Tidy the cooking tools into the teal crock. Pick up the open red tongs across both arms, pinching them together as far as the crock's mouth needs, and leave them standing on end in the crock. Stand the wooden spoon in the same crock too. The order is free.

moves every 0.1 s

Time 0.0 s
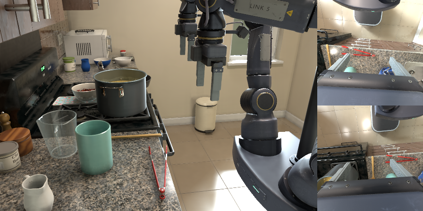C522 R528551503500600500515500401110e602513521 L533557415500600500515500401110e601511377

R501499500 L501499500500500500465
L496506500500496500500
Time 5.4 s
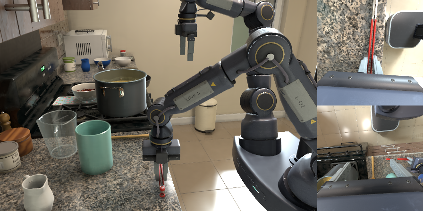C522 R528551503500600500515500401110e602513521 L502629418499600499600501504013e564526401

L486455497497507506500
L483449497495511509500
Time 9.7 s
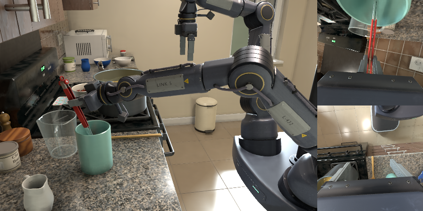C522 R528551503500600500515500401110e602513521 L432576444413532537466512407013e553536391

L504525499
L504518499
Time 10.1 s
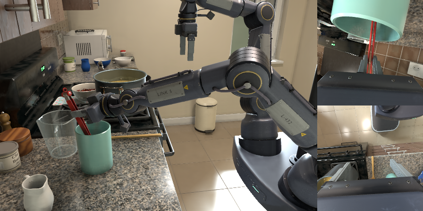C522 R528551503500600500515500401110e602513521 L433584443413532536466512407013e552537394

hold
hold
hold
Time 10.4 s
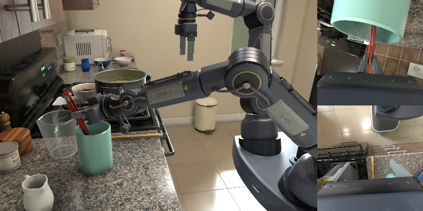C522 R528551503500600500515500401110e602513521 L433584444413532536466512407013e552537394

hold
L502499499501500500540
L502499499501500500540
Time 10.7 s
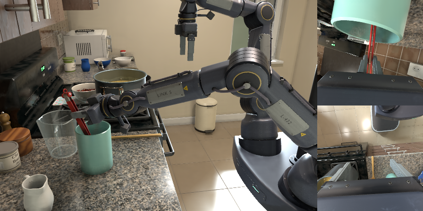C522 R528551503500600500515500401110e602513521 L433584443413532537466513407013e552537394

L501499499500500500540
L501498499500500500540
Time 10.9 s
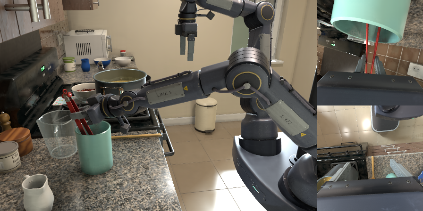C522 R528551503500600500515500401110e602513521 L433584443413532537466513407032e552537394

L501499499500500500540
L502499499500500500531
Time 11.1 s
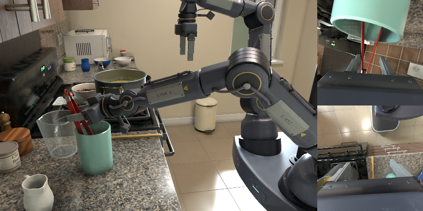C522 R528551503500600500515500401110e602513521 L433584443413532537466513407053e552537394

hold
hold
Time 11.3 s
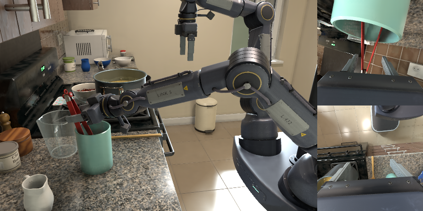C522 R528551503500600500515500401110e602513521 L433584443413532537466513407070e552537394

hold
hold
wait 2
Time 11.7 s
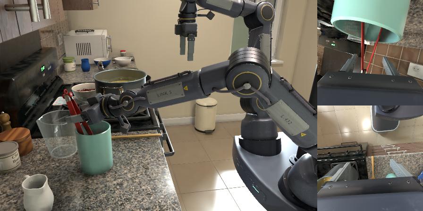C522 R528551503500600500515500401110e602513521 L433584443413532537466513407070e552537394

R487509497500500500460 L517493492
R471519494500500500460 L533487483
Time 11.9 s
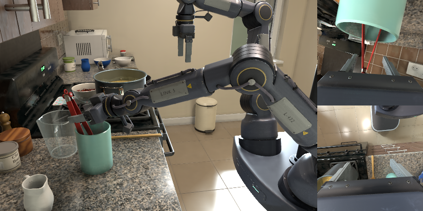C522 R524554502501600500515500401110e600513521 L437583441413532537466513407070e554535393

R457529491500501500460 L544481472
R450535489 L547481464
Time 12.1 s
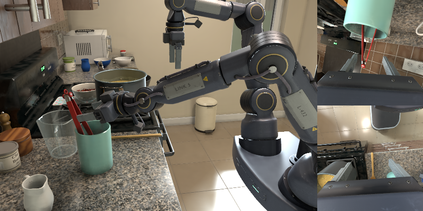C522 R515560501501600500514500401096e592514520 L446579435413532537466513407070e562528390

R448539488500501501460 L546480457
R449540488500501501466 L545481453
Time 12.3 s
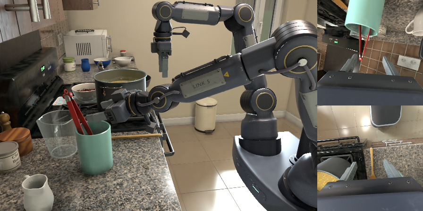C522 R503569498501600500514500401067e581515518 L456575426413532536466513407070e571522381

R457537490 L536484455
R462535493 L529486457e531496459
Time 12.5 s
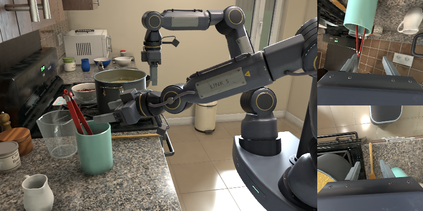C522 R494577496501600500513500401055e572517517 L463572416413532537466513407070e579519372

R466533494 L524488460e528501460
R470530495500501501500 L521490466e523506460
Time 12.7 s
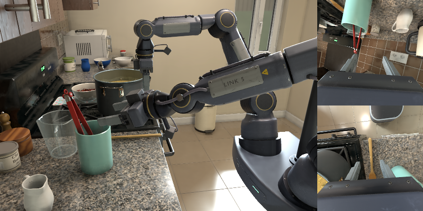C522 R487584495501600500513500401055e564520515 L467570408413532537466513407070e585519364

R474527495 L517492470e519511460
R476527496 L516492472e518515459
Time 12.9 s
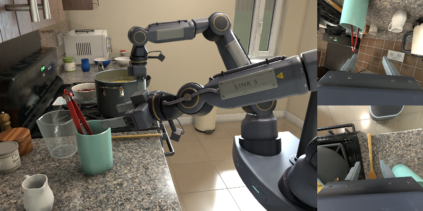C522 R482589494501600500512500401055e558523514 L471568402413532536466513407070e590521356

R473534495 L515492473e516518460
R468544493501501501500 L513492475e514520463
